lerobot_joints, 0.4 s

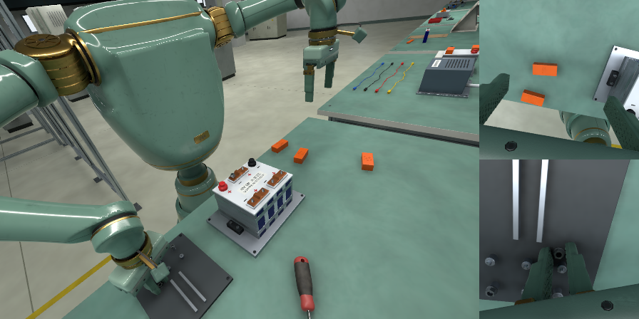R joints 70 67 -110 114 79 -67 56, 324 -333 22, 0 0 -100, 35 -94 0, 17. L joints 114 56 -109 116 -112 99 -153, 412 259 284, 0 0 -100, 0 -100 0, 110. Torso joints 408. Base. Camera 680 -335 504, -61 55 -57, 73 66 -15
{"right_j1.pos": 70.4, "right_j2.pos": 66.6, "right_j3.pos": -110.3, "right_j4.pos": 113.8, "right_j5.pos": 78.7, "right_j6.pos": -67.1, "right_j7.pos": 56.0, "right_grip.pos": 15, "left_j1.pos": 113.7, "left_j2.pos": 56.0, "left_j3.pos": -109.5, "left_j4.pos": 116.1, "left_j5.pos": -112.1, "left_j6.pos": 99.3, "left_j7.pos": -152.8, "left_grip.pos": 100, "t1.pos": 407.8, "forward.pos": 0.0, "left.pos": 0.0, "turn_left.pos": 0.0}

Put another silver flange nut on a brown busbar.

{"right_j1.pos": 70.3, "right_j2.pos": 66.6, "right_j3.pos": -110.3, "right_j4.pos": 113.8, "right_j5.pos": 78.6, "right_j6.pos": -67.0, "right_j7.pos": 56.1, "right_grip.pos": 10, "left_j1.pos": 113.7, "left_j2.pos": 56.0, "left_j3.pos": -109.5, "left_j4.pos": 116.1, "left_j5.pos": -112.1, "left_j6.pos": 99.3, "left_j7.pos": -152.8, "left_grip.pos": 100, "t1.pos": 407.8, "forward.pos": 0.0, "left.pos": 0.0, "turn_left.pos": 0.0}
